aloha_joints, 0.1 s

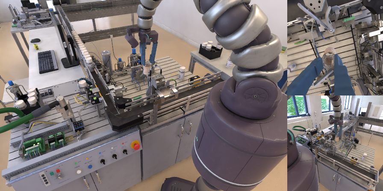R joints 9 18 24 14 -30 21 14, 506 -390 1084, 3 -3 -100, 78 62 1, 37. Torso joints 404. Camera 219 498 1604, 24 -73 -64, -95 -31 -1
[0.152, 0.309, 0.427, 0.241, -0.529, 0.359, 0.252, 0.32, 0.404]

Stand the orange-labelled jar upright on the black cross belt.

[0.229, 0.284, 0.451, 0.269, -0.625, 0.348, 0.250, 0.00, 0.404]
